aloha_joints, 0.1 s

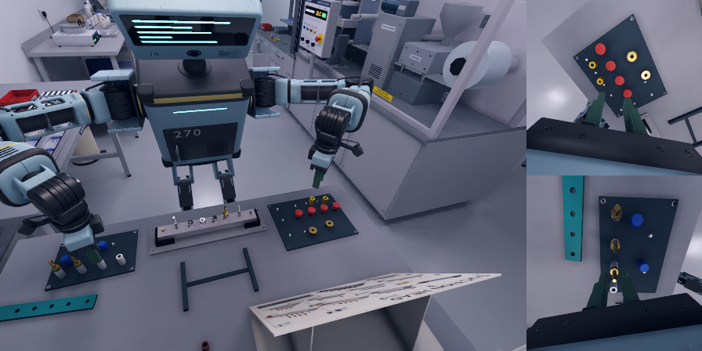R joints 125 62 -104 110 -89 83 -57, 472 -327 71, 0 0 -100, -97 -25 0, 22. L joints 134 66 -99 118 -81 92 -83, 433 319 152, 0 0 -100, 71 -70 0, 32. Torso joints 407. Base. Camera 947 -57 657, -73 27 -63, 30 95 6
[2.336, 1.146, -1.735, 2.062, -1.409, 1.613, -1.443, 0.29, 2.187, 1.077, -1.821, 1.922, -1.545, 1.440, -0.994, 0.20, 0.407, 0.000, 0.000, 0.000]

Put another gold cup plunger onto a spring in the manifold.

[2.327, 1.145, -1.740, 2.062, -1.414, 1.606, -1.443, 0.29, 2.181, 1.073, -1.854, 1.919, -1.557, 1.407, -0.993, 0.20, 0.410, 0.000, 0.000, 0.000]
